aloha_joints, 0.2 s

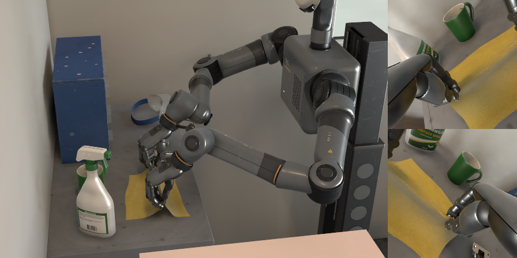R joints 68 21 -68 92 36 -80 73, 600 109 55, -1 0 -100, 99 16 -1, 0, tips 17 40 124, 24 53 125, 6 50 125, -13 48 121. L joints 23 63 -24 114 47 -69 37, 598 293 55, -1 0 -100, -100 8 1, 0, tips 15 -41 124, 24 -51 125, 6 -51 125, -13 -47 121. Torso joints 655. Camera 739 1724 1054, -14 -87 -47, -99 16 0
[0.395, 1.095, -0.414, 1.995, 0.816, -1.213, 0.644, 0.00, 0.015, -0.041, 0.124, 0.024, -0.051, 0.125, 0.006, -0.051, 0.125, -0.013, -0.047, 0.121, 1.178, 0.375, -1.189, 1.598, 0.620, -1.402, 1.269, 0.00, 0.017, 0.040, 0.124, 0.024, 0.053, 0.125, 0.006, 0.050, 0.125, -0.013, 0.048, 0.121, 0.655]

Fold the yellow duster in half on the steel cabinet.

[0.377, 1.156, -0.331, 2.093, 0.871, -1.274, 0.669, 0.00, 0.022, -0.079, 0.103, 0.022, -0.028, 0.114, 0.006, -0.039, 0.118, -0.012, -0.047, 0.120, 1.201, 0.403, -1.144, 1.704, 0.629, -1.497, 1.284, 0.00, 0.022, 0.077, 0.103, 0.022, 0.030, 0.113, 0.006, 0.037, 0.118, -0.012, 0.048, 0.121, 0.656]
